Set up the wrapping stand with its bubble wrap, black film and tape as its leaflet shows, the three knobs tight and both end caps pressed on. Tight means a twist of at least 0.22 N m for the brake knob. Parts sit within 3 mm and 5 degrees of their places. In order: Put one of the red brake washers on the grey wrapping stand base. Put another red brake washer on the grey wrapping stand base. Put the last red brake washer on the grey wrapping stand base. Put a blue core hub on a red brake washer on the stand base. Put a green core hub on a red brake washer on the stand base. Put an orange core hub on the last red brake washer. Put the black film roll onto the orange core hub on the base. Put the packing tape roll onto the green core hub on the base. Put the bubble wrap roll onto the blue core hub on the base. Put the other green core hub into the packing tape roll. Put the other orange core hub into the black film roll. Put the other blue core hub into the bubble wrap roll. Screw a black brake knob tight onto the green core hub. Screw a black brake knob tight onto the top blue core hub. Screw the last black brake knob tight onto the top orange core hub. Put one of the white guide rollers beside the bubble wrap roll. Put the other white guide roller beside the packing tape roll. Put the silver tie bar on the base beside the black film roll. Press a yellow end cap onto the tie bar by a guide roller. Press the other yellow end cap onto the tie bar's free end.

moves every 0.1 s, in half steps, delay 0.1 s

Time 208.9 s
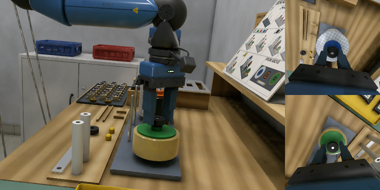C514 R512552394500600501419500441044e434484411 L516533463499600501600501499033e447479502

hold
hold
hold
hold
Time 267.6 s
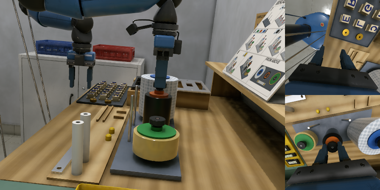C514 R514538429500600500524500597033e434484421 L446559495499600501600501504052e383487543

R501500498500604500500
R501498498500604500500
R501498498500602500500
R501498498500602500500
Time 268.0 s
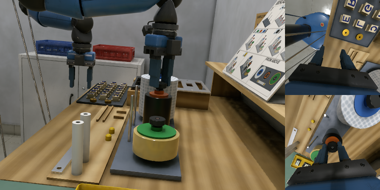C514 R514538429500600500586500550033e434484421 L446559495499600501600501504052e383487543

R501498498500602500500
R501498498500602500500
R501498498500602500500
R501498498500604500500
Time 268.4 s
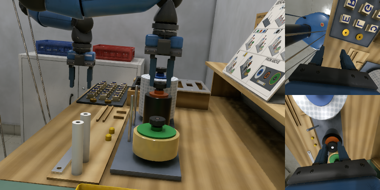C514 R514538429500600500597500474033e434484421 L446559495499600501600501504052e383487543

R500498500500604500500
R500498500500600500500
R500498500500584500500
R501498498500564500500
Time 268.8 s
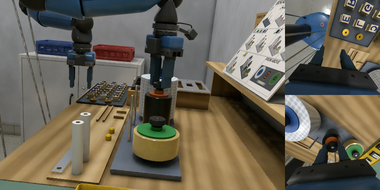C514 R514538429500600500554500416033e435484421 L446559495499600501600501504052e383487543

R501500498500536500500
R500500500500512500500
hold
hold
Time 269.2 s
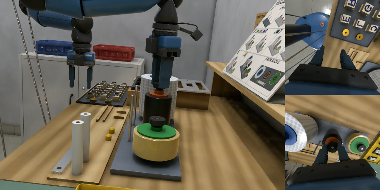C514 R514538429500600500540500408033e435484421 L446559495499600501600501504052e383487543

R500500500500500500514
R500500500500500500511
hold
hold
hold
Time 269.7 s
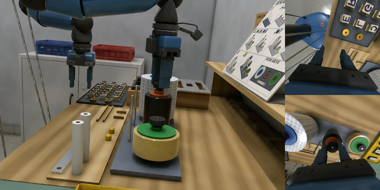C514 R514538429500600500539500408044e435484421 L446559495499600501600501504052e383487543

hold
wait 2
R498500499500474500500
R500500500500444500500
R500500500500422500500
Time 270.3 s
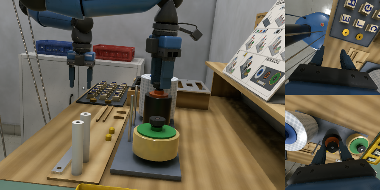C514 R514539429499600500552500415044e435484421 L446559495499600501600501504052e383487543

R500500500500406500500
R500500500500398500500
R500500500500396500500
R498498499500398500500
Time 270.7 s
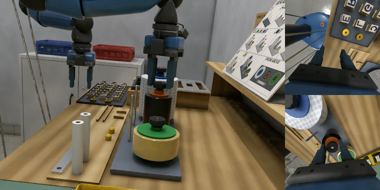C514 R514539429500600499596500471044e435484421 L446559495499600501600501504052e383487543

R498498499500398500500
R500500500500398500500
R500500500500398500500
R502498501500398500500
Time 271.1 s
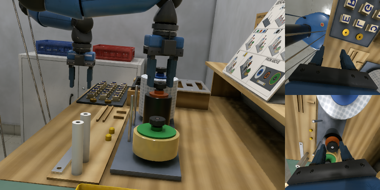C514 R514539429500600499588500548044e434484421 L446559495499600501600501504052e383487543

R502498501499396502500
R500500500499398502500
R500500500500398500500
R498500499500398500500
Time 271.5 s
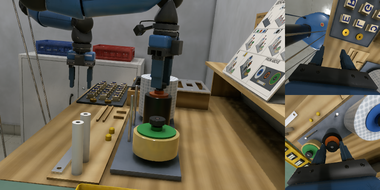C514 R514539429500600499528501596044e435484421 L446559495499600501600501504052e383487543

R498500499500398500500
R500500500500396500500
R500498500500396500500
R500498500500398500500
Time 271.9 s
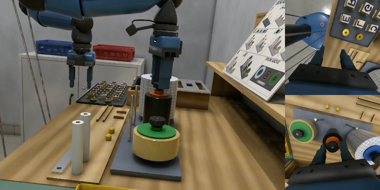C514 R514539429501600500450500587044e434484421 L446559495499600501600501504052e383487543

R500500500500398500500
R500500500500398500500
R500498500500398500500
R500498500500398500500
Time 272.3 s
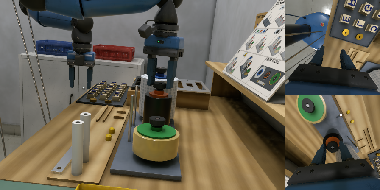C514 R514538428500600500403500526044e435484421 L446559495499600501600501504052e383487543

R500500500500398500500
R500500500500398500500
R500500500500400500500
R498500499500414500500
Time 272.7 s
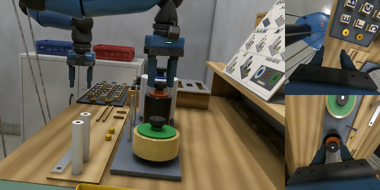C514 R514538428500600501414500450044e435484421 L446559495499600501600501504052e383487543

R500500500500436500500
R500500500500464500500
hold
hold
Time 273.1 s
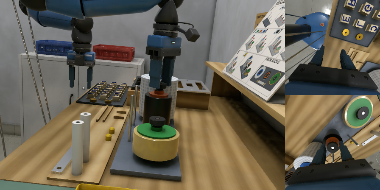C514 R514539428500600501440500420044e435484421 L446559495499600501600501504052e383487543

R500500500500500500460
R500500500500500500460
R500498500500500500460
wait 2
R500500500500500500466
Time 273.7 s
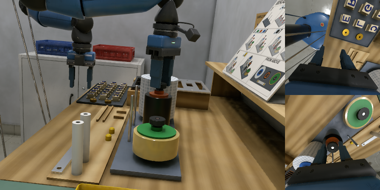C514 R514538428500600500441500420034e435484421 L446559495499600501600501504052e383487543

hold
hold
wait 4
R500500500501528498500
R500500500501556498500
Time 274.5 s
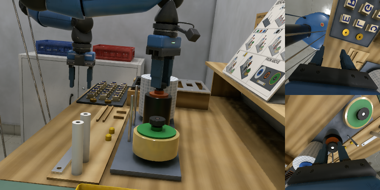C514 R514538428500600500434500425033e435484421 L446559495499600501600501504052e383487543

R500500500500578500500
R500500500500594500500
R500500500500602500500
R500500500500602500500
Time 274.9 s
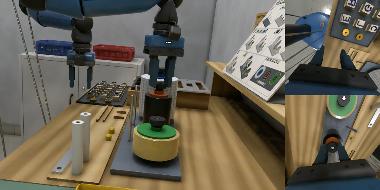C514 R514538428500600501401500484033e435484421 L446559495499600501600501504052e383487543

R502500501500602500500
R502500501500602500500
R502500501500604500500
R502500501500604500500
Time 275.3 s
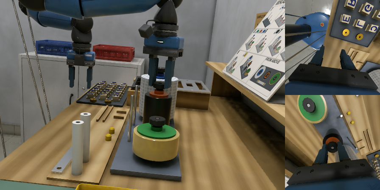C514 R514539428500600500426500567033e434484421 L446559495499600501600501504052e383487543

R502500501500602500500
R502500501500602500500
R502500501500602500500
R502500501500602500500
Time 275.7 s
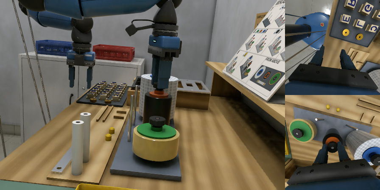C514 R513539429500600500495500600033e434484421 L446559495499600501600501504052e383487543

R502500501500604500500
R503500499500604500500
R503500499500602500500
R503498499500602500500
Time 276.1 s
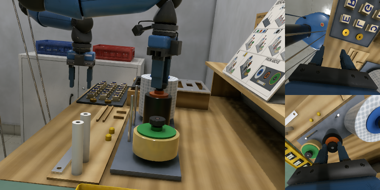C514 R514539429500600500560500580033e434484421 L446559495499600501600501504052e383487543

R503498499499602502500
R501498498499602502500
R501498498500604500500
R501498498500604500500
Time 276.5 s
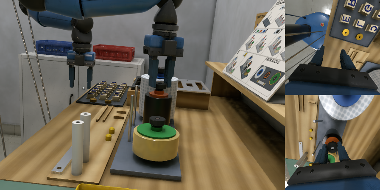C514 R514539429500600500599500513033e434484421 L446559495499600501600501504052e383487543

R501498498499602502500
R501498498499602502500
R501498498500602500500
R499498497500600500500
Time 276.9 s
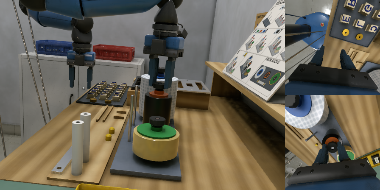C514 R514539429500600500573500431033e435484421 L446559495499600501600501504052e383487543

R499498497500586500500
R499498497500566500500
R498498499500536500500
R498500499
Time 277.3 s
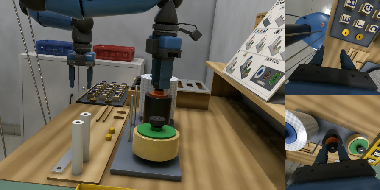C514 R514539429500600500540500408033e434484421 L446559495499600501600501504052e383487543

hold
hold
R498500499500500500514
R498500499500500500511
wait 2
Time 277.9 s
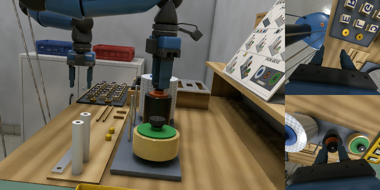C514 R514539429500600500540500408041e434484421 L446559495499600501600501504052e383487543

hold
hold
hold
hold
R500500500500474500500
